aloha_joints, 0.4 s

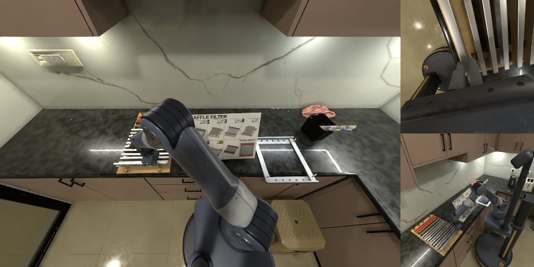R joints -54 55 77 0 48 -37, 360 414 86, 0 0 -100, 100 3 0, 11. Torso joints 575. Base. Head 0 52. Camera 17 156 786, 62 0 -78, 0 -100 0
[-0.944, 0.954, 1.347, -0.002, 0.842, -0.651, 0.10, 0.575, 0.000, 0.000, 0.000, 0.000, 0.899]

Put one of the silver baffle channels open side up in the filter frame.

[-0.880, 0.774, 1.618, 0.014, 0.755, -0.693, 0.00, 0.575, 0.000, 0.000, 0.000, -0.001, 0.898]
